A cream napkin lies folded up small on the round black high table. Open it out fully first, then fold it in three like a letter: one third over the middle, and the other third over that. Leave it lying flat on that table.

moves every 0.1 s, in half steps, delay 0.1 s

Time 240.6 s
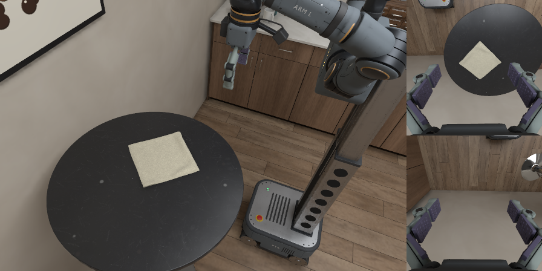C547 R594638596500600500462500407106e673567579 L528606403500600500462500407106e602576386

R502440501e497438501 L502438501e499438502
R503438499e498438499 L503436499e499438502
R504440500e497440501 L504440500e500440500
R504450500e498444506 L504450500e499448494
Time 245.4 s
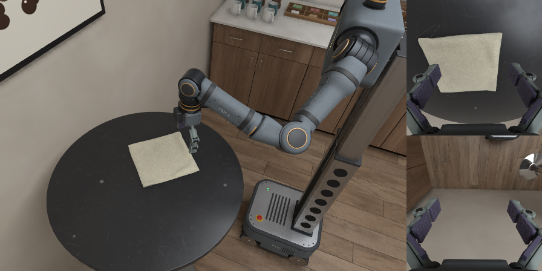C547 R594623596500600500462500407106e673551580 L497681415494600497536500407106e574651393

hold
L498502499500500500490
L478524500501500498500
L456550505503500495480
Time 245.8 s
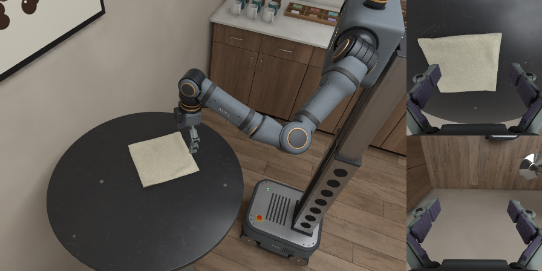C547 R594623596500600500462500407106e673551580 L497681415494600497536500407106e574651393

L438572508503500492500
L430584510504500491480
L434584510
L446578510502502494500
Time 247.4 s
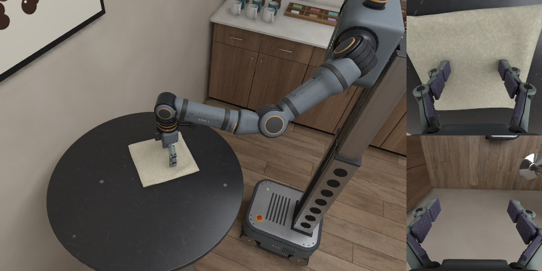C547 R594623596500600500462500407106e673551580 L482704416500600500536500407080e563654413

hold
L502502501
L503506499
hold
L503506499
hold
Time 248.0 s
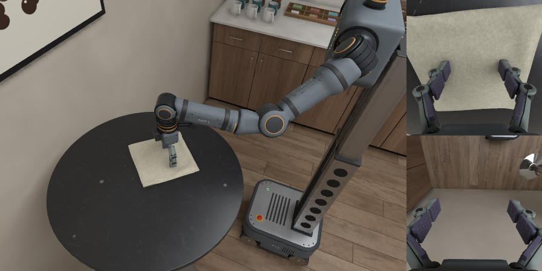C547 R595623596500600500462500407106e673551580 L482704416500600500536500407081e563654414

hold
L480504513
L455502526500502500500
L435502539499504502500
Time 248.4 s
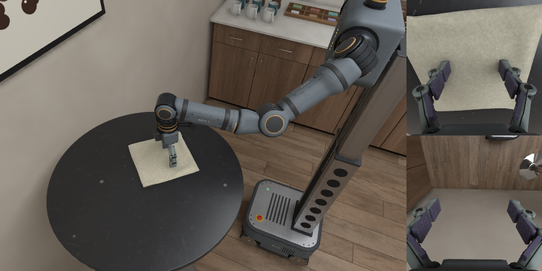C547 R595623596500600500462500407106e673551580 L481704417500600500536500407081e561653416

L425502547500506504500
L424502551494506513500
L426500552493506522500
L427500551489506531497
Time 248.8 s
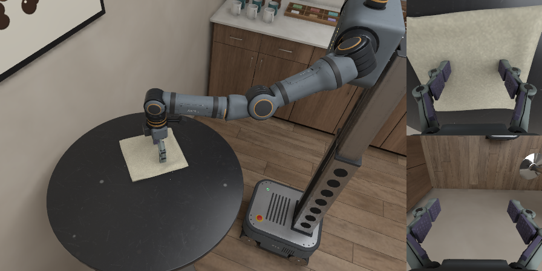C547 R594623596500600500462500407106e673551580 L469704423498600499534500406081e552642427

L429496547489506536508
L439486539489506531500
L448472529493504526490
L458454502493502522500
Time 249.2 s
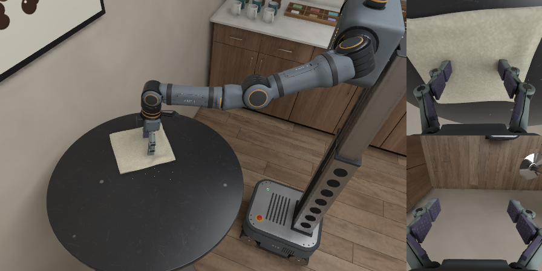C547 R595623596500600500462500407106e673551580 L460703429484599494532500405079e551641432

L464444470493498522472
L466446438493496526500
L465458414491494530462
L460466399489492531500
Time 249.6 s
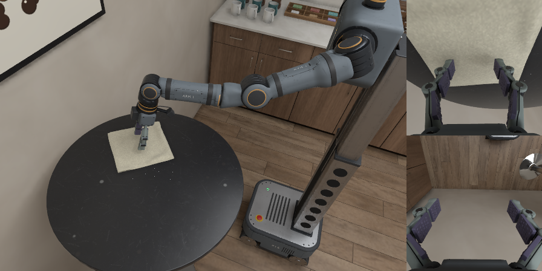C547 R594623597500600500462500407106e674551580 L453696426471595490532500405054e552642429

L459474400489492531500
L468480425491494525500
hold
hold
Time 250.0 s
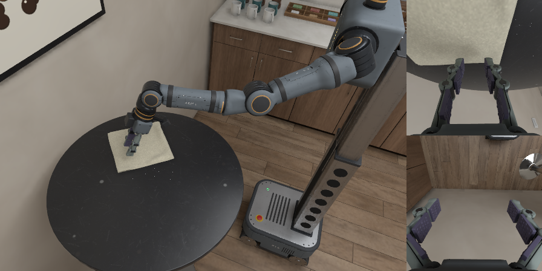C547 R594623596500600500462500407106e673551580 L447693413459590485535500406034e552642425

L502496494
hold
hold
hold
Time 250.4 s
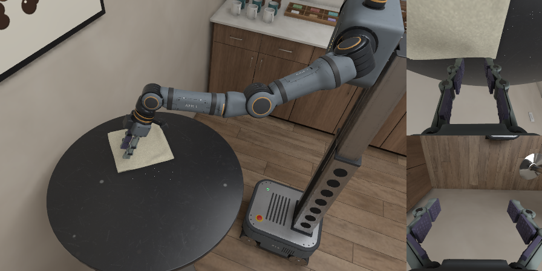C547 R594623596500600500462500407106e673551580 L446692411456588483536500407034e553643424

hold
L500522481498498503500
L498544466498496506500
L500556462498496506500
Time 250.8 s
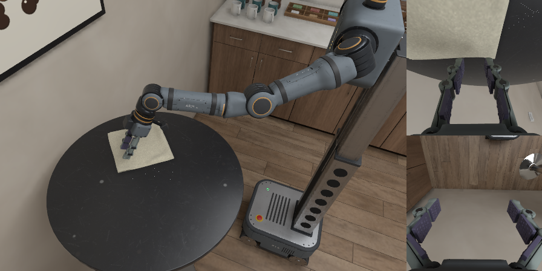C547 R594623596500600500462500407106e673551580 L446692410456588483536500407034e553643424

L503550473
L504532486
L505516496
L504504500499500502500
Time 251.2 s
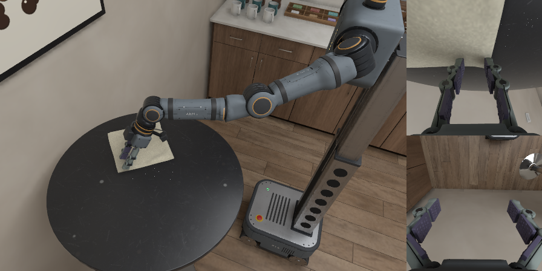C547 R594623596500600500462500407106e673551580 L445701406454587482537500407034e553643423

L506500502
hold
hold
hold
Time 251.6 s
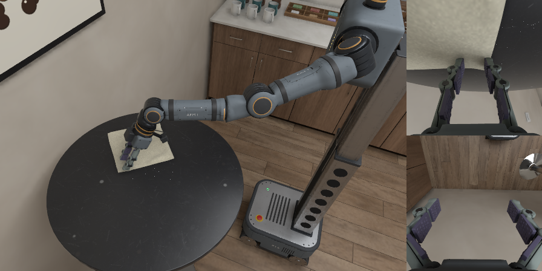C547 R594623596500600500462500407106e673551580 L446701406454587481537500407034e553643423

hold
L504500500500500500490
L503500502500500500490
L502500504500500500490
L501500506500500500490
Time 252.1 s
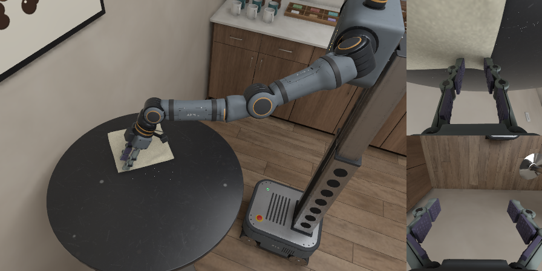C547 R594623596500600500462500407106e673551580 L445701406453586481537500407025e553643423

L501500506500500500490
L501500506
L501500506500500500492
L503500507
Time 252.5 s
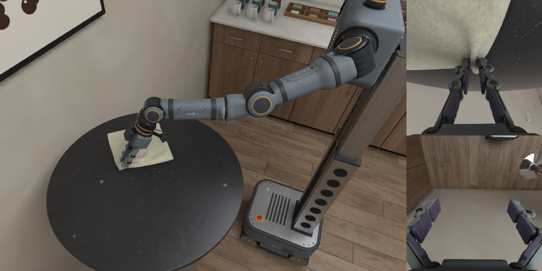C547 R594623596500600500462500407106e673551580 L445701407453586481537500407015e553642424

L503498507500500500495
L502498508
hold
L501500506
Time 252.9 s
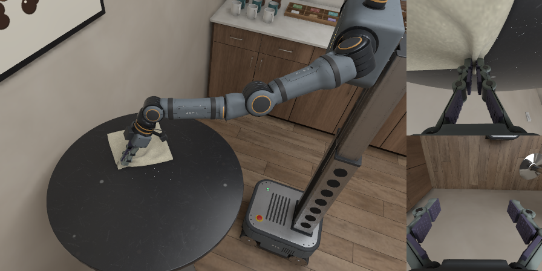C547 R594623596500600500462500407106e673551580 L445701408454586481538500407005e552642425

hold
hold
hold
hold
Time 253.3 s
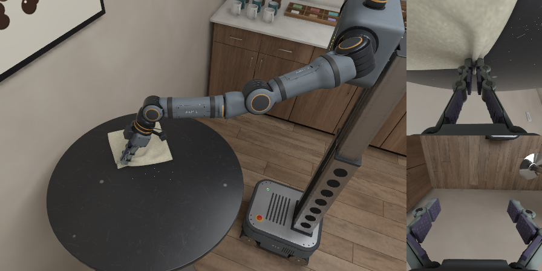C547 R594623596500600500462500407106e673551580 L444701408453586481538500407005e552641425

L509480508
L514460516
L518442524
L520436525
L518450521
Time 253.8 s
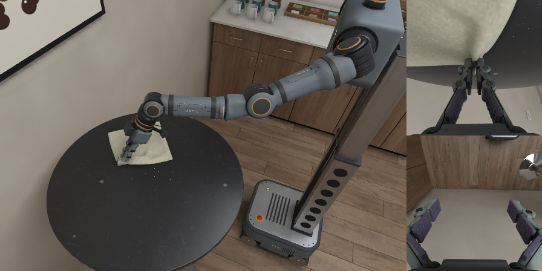C547 R594623596500600500462500407106e673551580 L445697410453586481537500407005e554646424

hold
L507484504
hold
hold
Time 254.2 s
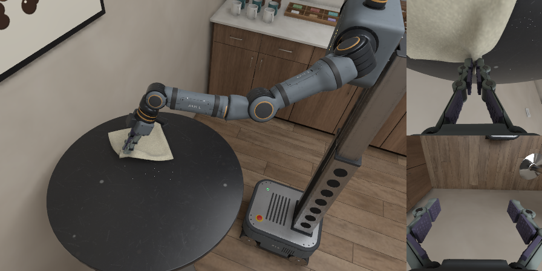C547 R594623596500600500462500407106e673551580 L447692413453586481537500407005e555647423

hold
hold
hold
L506496499
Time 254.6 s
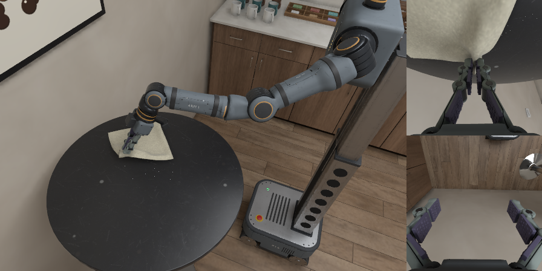C547 R594623596500600500462500407106e673551580 L447692412454586481537500407005e555647423

L506494499
hold
hold
hold
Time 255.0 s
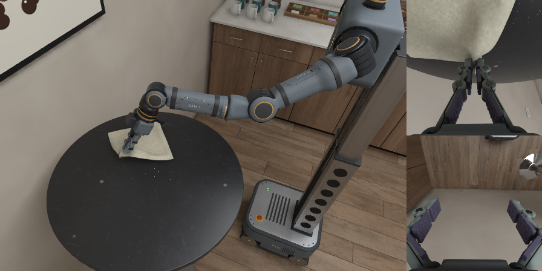C547 R594623596500600500462500407106e673551580 L447691412453586481537500407005e555647423

L500512493
L497526486
L495538482
L493542481500500500507
L493538481
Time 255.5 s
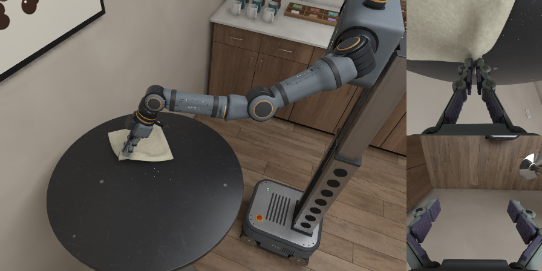C547 R594623596500600500462500407106e673551580 L446695411454587481538500407005e554645424

L495532482500500500510
L500520486500500500505
L504510491500500500506
L507500493
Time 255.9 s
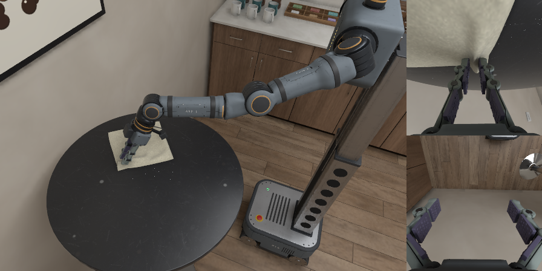C547 R594623596500600500462500407106e673551580 L445701408454587481538500407015e552641425

L508498491502500501514
L510498492
L508496491500500500509
L508496491
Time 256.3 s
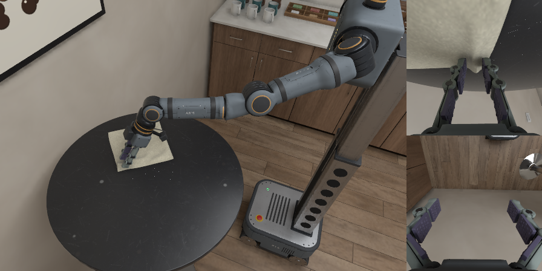C547 R594623596500600500462500407106e673551580 L445701407454587481537500407027e552642424

hold
L508496495
hold
hold
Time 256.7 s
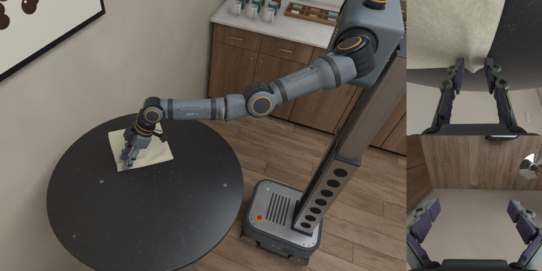C547 R594623596500600500462500407106e673551580 L445701406454587481537500407034e553643423

hold
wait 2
L507488500
L509478501
L511468502
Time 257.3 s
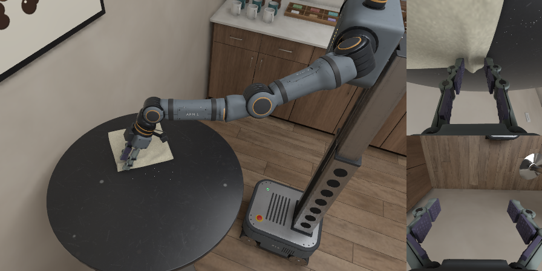C547 R594623596500600500462500407106e673551580 L446700406454587481538500407034e553644423

L512466503
L511474502
hold
hold
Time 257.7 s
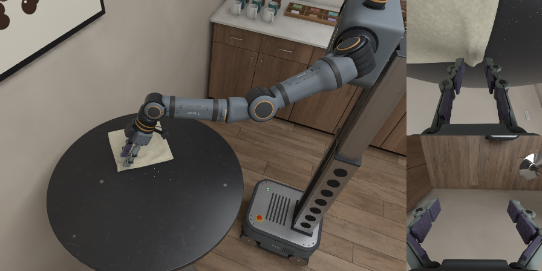C547 R594623596500600500462500407106e673551580 L447696406454587481538500407034e555645421

hold
hold
L504496500
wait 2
L494508498501500503487
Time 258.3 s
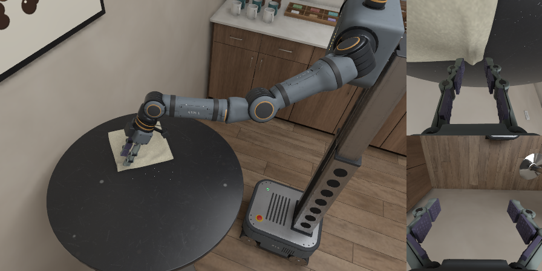C547 R594623596500600500462500407106e673551580 L447696406454587481537500407034e555645421

L488520497
L487528499
L493528500500500500497
L500522500
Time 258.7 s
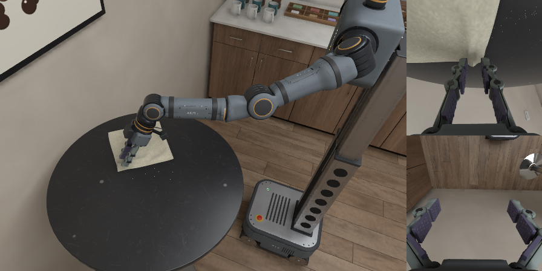C547 R594623596500600500462500407106e673551580 L445698405454587481538500407021e553643423

L504512498500500500508
hold
L508498495500500500504
hold
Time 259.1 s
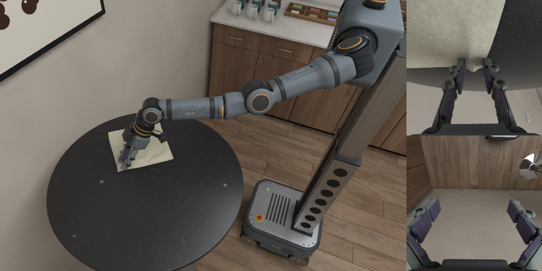C547 R594623596500600500462500407106e673551580 L444701405454587481538500407029e551640424

L508498495
L506492499
L506484502
L507480512
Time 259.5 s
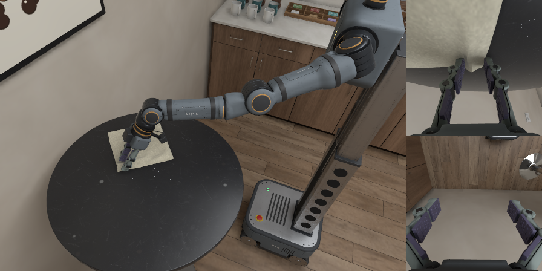C547 R594623596500600500462500407106e673551580 L445701405454587481538500407033e552640424

L506480520
L506486520
hold
hold
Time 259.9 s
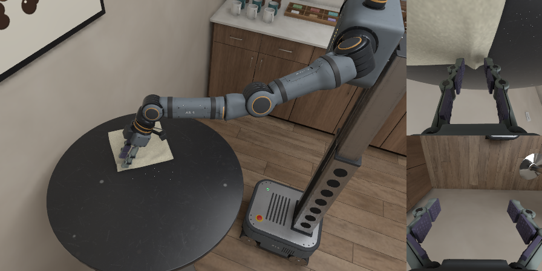C547 R594623596500600500462500407106e673551580 L445699407454587481538500407033e552642424

hold
hold
hold
L502502504499500502500
L501508510500500504500
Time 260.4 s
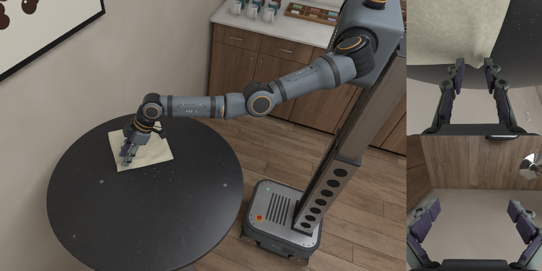C547 R594623596500600500462500407106e673551580 L445698408454587481538500407033e552642424

L499514516498500506500
L500514519498500506500
L500510514
L502504508498500503500
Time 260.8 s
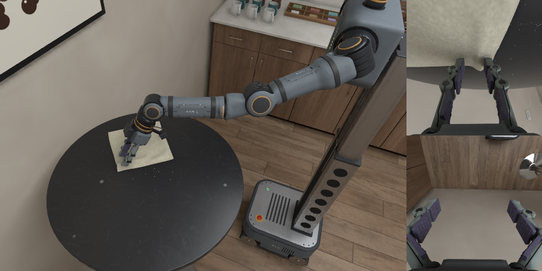C547 R594623596500600500462500407106e673551580 L444701410452586481538500407033e553644425

L502500504
L503498502499500502497
L504498500500500500496
L504498500500500500508
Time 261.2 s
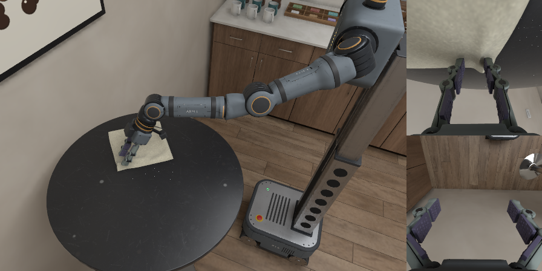C547 R594623596500600500462500407106e673551580 L444701410451585480538500407033e553644426

hold
hold
hold
hold
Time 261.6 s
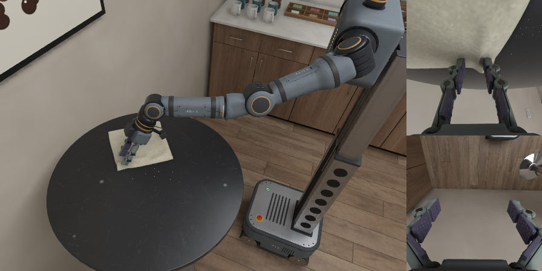C547 R594623596500600500462500407106e673551580 L444701411451585480538500407031e553644426

hold
L503496499500500500490
L503496502500500500490
L502496504500500500490
L502496504500500500490
L501496506500500500490
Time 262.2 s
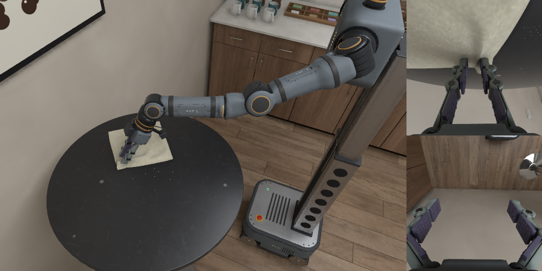C547 R594623596500600500462500407106e673551580 L443701411451585480538500407018e553643426

L503496507
L503498507500500500494
L503498507
L503498507
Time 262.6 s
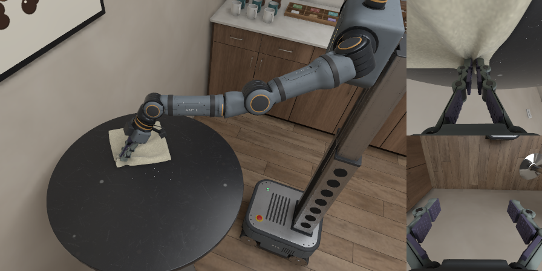C547 R594623596500600500462500407106e673551580 L443701412451585480538500407004e552643427

L502498508502500501495
L502498508
hold
hold
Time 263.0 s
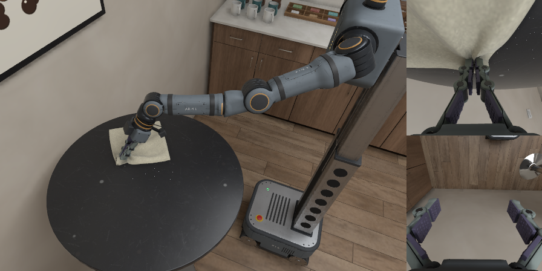C547 R594623596500600500462500407106e673551580 L443701413451585480538500407002e552642428

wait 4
L504500500
hold
hold
hold
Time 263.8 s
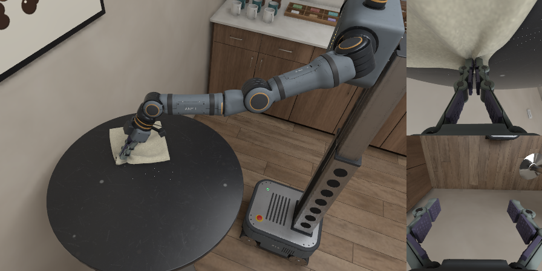C547 R594623596500600500462500407106e673551580 L443701413451585480538500407002e552642428

hold
L509482504
L515466507
L520450510
L522444510
